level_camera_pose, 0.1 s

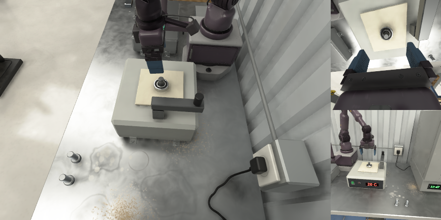R -11 356 398, 14 99 0, -5 0 -100, 94. Camera 620, 3 85 52, 100 -3 0
R497589350514599500495500400094

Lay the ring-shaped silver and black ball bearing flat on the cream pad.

done
